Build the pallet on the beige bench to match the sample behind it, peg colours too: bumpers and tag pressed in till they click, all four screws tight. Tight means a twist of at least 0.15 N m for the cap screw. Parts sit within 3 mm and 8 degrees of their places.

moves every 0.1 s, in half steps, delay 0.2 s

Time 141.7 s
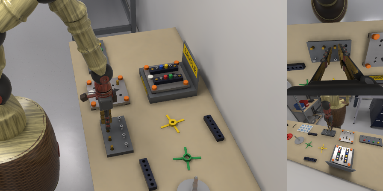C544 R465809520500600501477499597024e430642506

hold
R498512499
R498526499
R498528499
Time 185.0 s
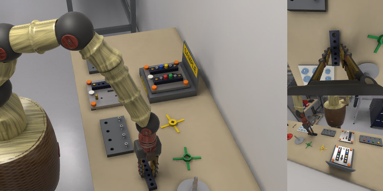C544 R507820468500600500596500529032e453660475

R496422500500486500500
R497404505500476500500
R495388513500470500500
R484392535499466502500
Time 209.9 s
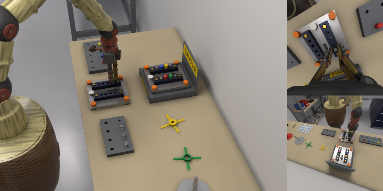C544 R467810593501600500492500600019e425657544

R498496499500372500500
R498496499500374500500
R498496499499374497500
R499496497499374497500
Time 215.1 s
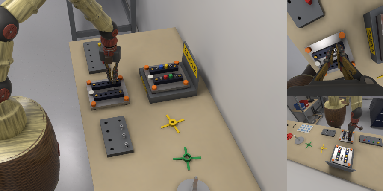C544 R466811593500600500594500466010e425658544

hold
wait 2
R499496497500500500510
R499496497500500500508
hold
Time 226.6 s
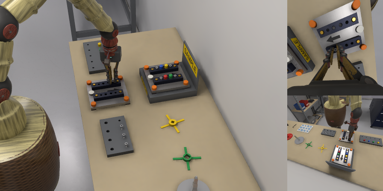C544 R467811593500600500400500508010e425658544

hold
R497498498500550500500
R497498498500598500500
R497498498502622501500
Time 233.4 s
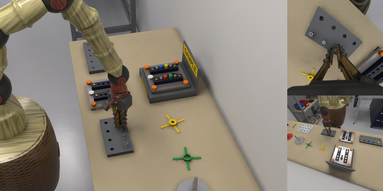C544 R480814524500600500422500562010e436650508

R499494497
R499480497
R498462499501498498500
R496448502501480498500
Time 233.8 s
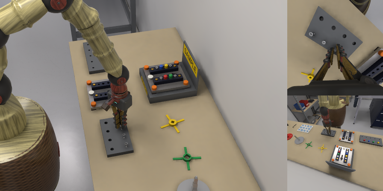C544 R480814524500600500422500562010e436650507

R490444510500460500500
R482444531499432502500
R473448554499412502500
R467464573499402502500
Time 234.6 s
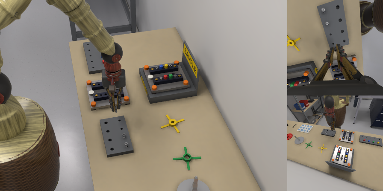C544 R472797541500600499402500480010e422640513

R459498583502400501500
R459498583502402501500
R460496585502402501500
R458496584502400501500
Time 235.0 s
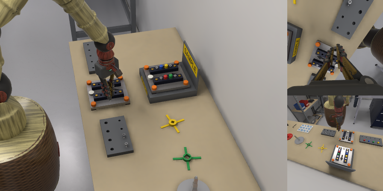C544 R464798558500600499439499421010e418641522

R459500583502400501500
R459504583502400501500
R461508579502404501500
R468514567502416501500
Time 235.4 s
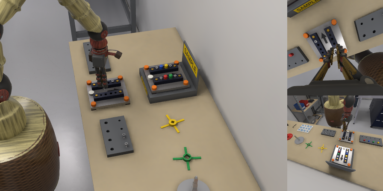C544 R456798576500600499505499400010e414644531

R476520549502434501500
R487522527502456501500
R495516509502472501500
R497508501
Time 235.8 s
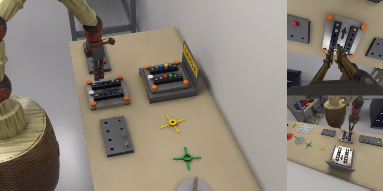C544 R450801589500600499557499418010e414648539

R497500498503496499500
hold
R499496497
R499498497
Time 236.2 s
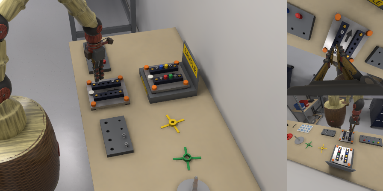C544 R450803589500600500564500423010e414648539

R499502497
R499506497
R499508497
R499506497
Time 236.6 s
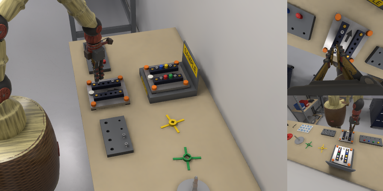C544 R450804589500600500564500423010e414649540

R499508497
R499510497
R499512497
R498512499
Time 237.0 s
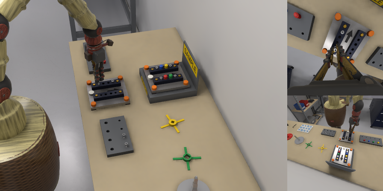C544 R450806589500600500563500423010e415651541

R498512499
R498512499
hold
hold
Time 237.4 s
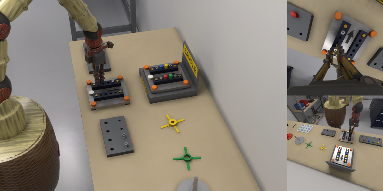C544 R450810589500600500563500423010e416653542

R499498497500550500500
R499500497500598500500
R499500497500624500500
R499500497502626501500
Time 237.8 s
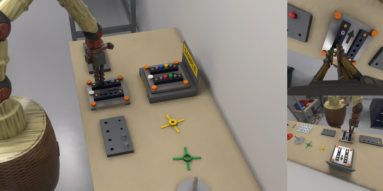C544 R450810589500600500545500411010e417653543

R499500497502626501500
R499500497502626501500
R499500497500628500500
R499498497500628500500
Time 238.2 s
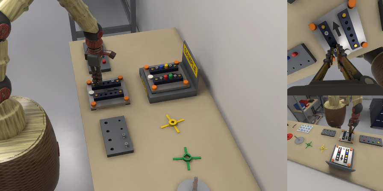C544 R450810589500600500460500408010e417653542

R498498496502626501500
R498498496502626501500
R498498496502626501500
R498498496502626501500
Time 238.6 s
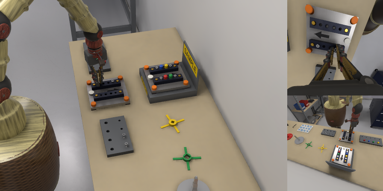C544 R450810589500600500403500474010e417653542

R497498498502626501500
R498498499501628503500
R498498499501626503500
R498498499502626501500
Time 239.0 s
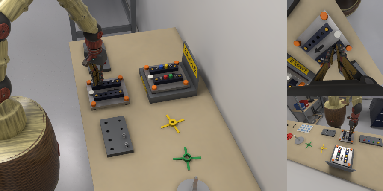C544 R450810589500600500419500559010e417653542

R498498499500626500500
R498498499500626500500
R498498499502626501500
R498498499502626501500
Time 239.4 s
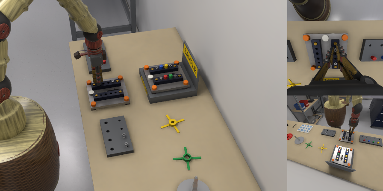C544 R450810589500600500496500600010e416653543

R498498499502626501500
R498498499500626500500
R498498499500626500500
R498498499502624501500
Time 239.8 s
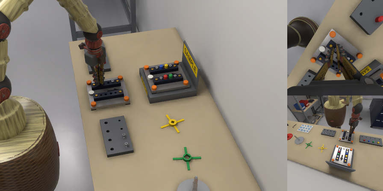C544 R450810589500600500575500566010e416653543

R499498497503624499500
R499498497501618498500
R499498497500578500500
hold
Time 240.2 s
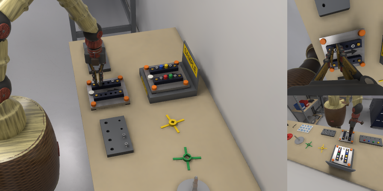C544 R450810589500600500599500484010e416653543

hold
hold
R499498497500500500510
R499498497500500500508
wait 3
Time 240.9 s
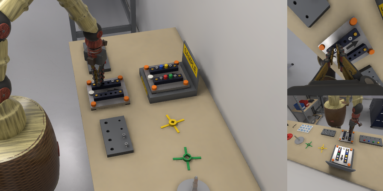C544 R450810589500600500592500461010e416653543

hold
hold
hold
hold
hold
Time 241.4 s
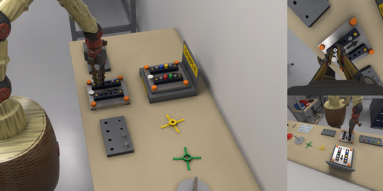C544 R450810589500600500592500461017e417653543

R497496498500472500500
R498494496500426500500
R499492497500388500500
R499492497501376498500
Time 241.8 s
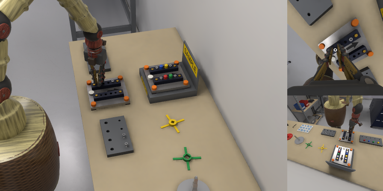C544 R450810589500600499599500483018e416653543

R499494497501374498500
R498496496500374500500
R499496497498372499500
R501498498498372499500
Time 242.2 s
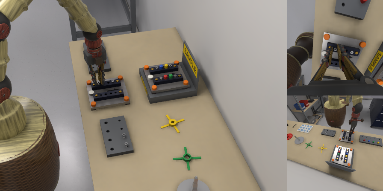C544 R450810589500600500575500566018e416652542

R499498497500374500500
R499496497500374500500
R499496497500374500500
R499496497500374500500
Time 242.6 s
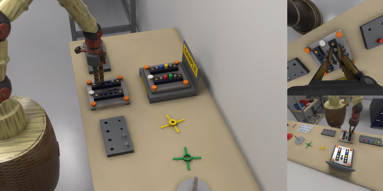C544 R450810589500600500496500600018e416652542

R501496498500374500500
R500496500501374498500
R498496499499374497500
R497498498498372499500
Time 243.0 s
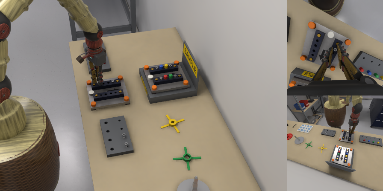C544 R450810589500600501419499559018e417652542

R498496499498372499500
R501496498500374500500
R499496497500374500500
R498496499500374500500
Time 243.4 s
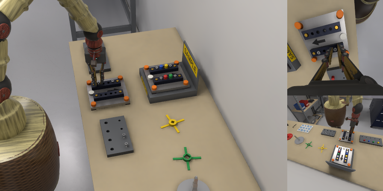C544 R450810589500600500404500473018e417653542

R498498499501374498500
R498496499501374498500
R498496496500374500500
R497496498500374500500
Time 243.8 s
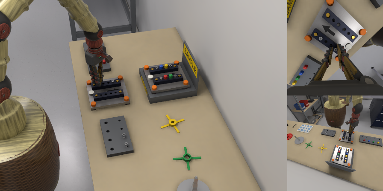C544 R450810589500600500460500408018e417653542

R497498498500374500500
R497498498501372498500
R499498497501400498482
R499498497500448500500
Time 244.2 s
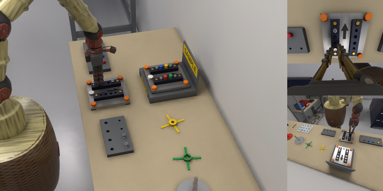C544 R450810589500600500547500412018e416653542

Re507498516
hold
hold
hold
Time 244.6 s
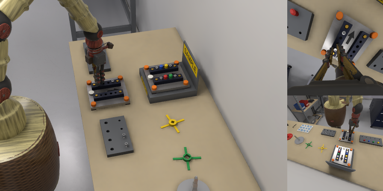C544 R450810589500600500566500425011e417652543

hold
hold
R498496496500526500500
R499496497500574500500
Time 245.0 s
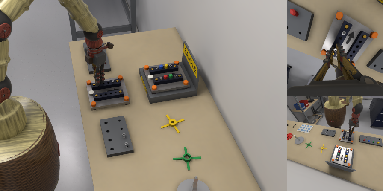C544 R450810589500600500566500425010e417652543

R499498497500612500500
R499498497500624500500
R499498497500626500500
R499498497500626500500
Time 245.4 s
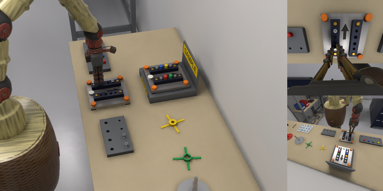C544 R450810589500600500505500400010e417652543

R499498497502626501500
R499498497502626501500
R499498497500628500500
R498498499500626500500
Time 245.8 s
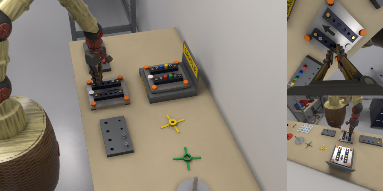C544 R450810589500600500425500433010e417652543

R499498497502626501500
R499498497502626501500
R499498497502628501500
R499498497500626500500
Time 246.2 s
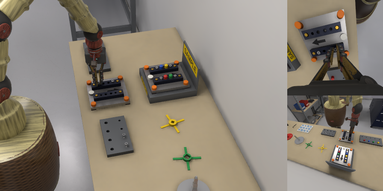C544 R450810589500600500401500517010e417652543

R499498497500626500500
R499498497502626501500
R499498497502628501500
R499498497502628501500
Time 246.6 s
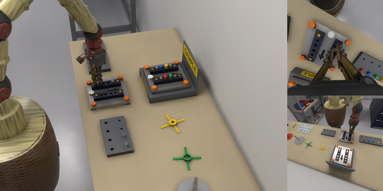C544 R450810589500600500451500587010e417652543

R498498499500626500500
R498498499500626500500
R498498499500626500500
R499498497503626499500
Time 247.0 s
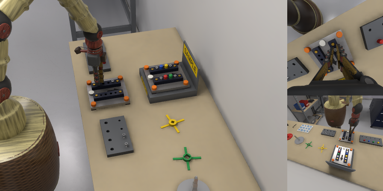C544 R450810589500600500538500592010e417653543

R499498497501626498500
R499498497500628500500
R498498499500628500500
R499498497502626501500
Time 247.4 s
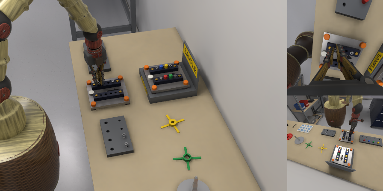C544 R450810589500600499596500528010e417653543

R499498497502598501500
R499498497500552500500
hold
hold
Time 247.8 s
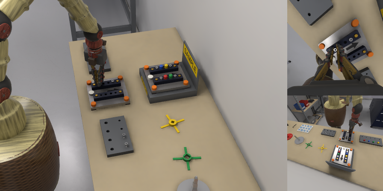C544 R450810589500600500593500462010e417653543

hold
R498496496501500498510
R498496496501500498508
R499496497500500500500
hold
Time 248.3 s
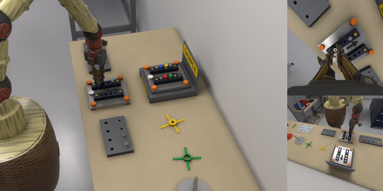C544 R450810589500600500592500461010e417652543

hold
R498496499
R498496499500474500500
R497494498500426500500
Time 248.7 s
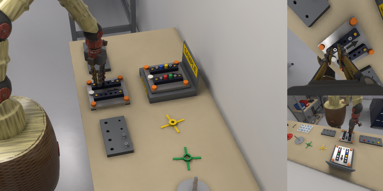C544 R450810589500600500592500461018e417653543

R498494496501388498500
R498494496501376498500
R499496497498374499500
R501496498498374499500
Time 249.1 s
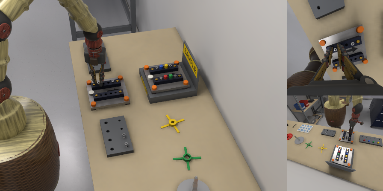C544 R450810589500600500599500516018e416652542

R501498498500372500500
R499496497500374500500
R498496496500374500500
R499496497500374500500
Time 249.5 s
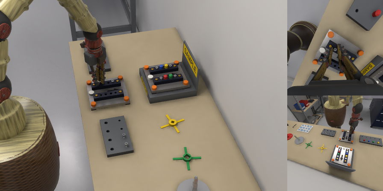C544 R450810589500600500549500587018e417652542

R499496497500374500500
R501496498501374498500
R499496497501372498500
R499498497498372499500
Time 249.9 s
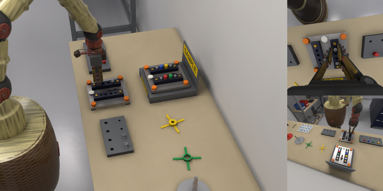C544 R450810589500600500463500593018e417652542

R498496499498374499500
R500496500500374500500
R498496499500374500500
R499498497501374498500
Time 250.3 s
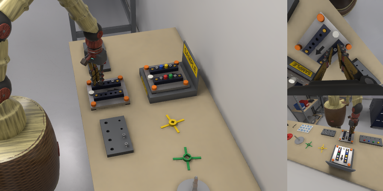C544 R450810589500600500404500529018e417652542

R498498499501374498500
R498496499498374499500
R498496499498374499500
R497496498500372500500
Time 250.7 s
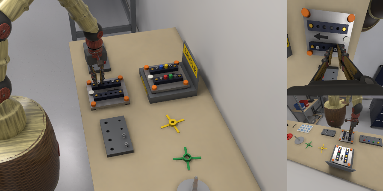C544 R450810589500600500417500444018e417653543

R498498496500372500500
R498496496501374498500
R497498498501374498500
R497498498500374500500
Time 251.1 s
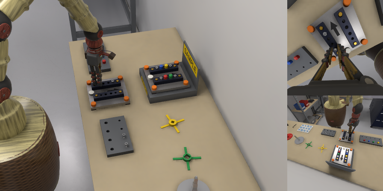C544 R450810589500600499493499400018e417653543

R499498497500400500482
R499496497500448500500
hold
hold
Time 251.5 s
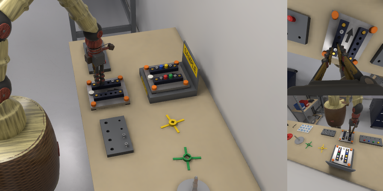C544 R450810589500600500565500424018e417653543

hold
hold
hold
hold
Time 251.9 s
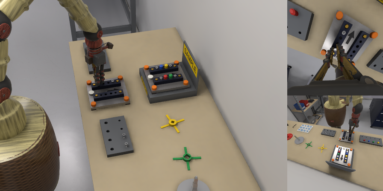C544 R450810589500600500566500425011e417653543

R498498499500526500500
R498498499500574500500
R501498498500612500500
R501498498502624501500
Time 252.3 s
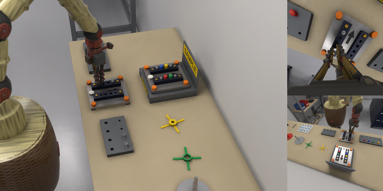C544 R450810589500600499556500417010e417653543

R501498498502626501500
R499498497500626500500
R499498497500626500500
R499498497500626500500
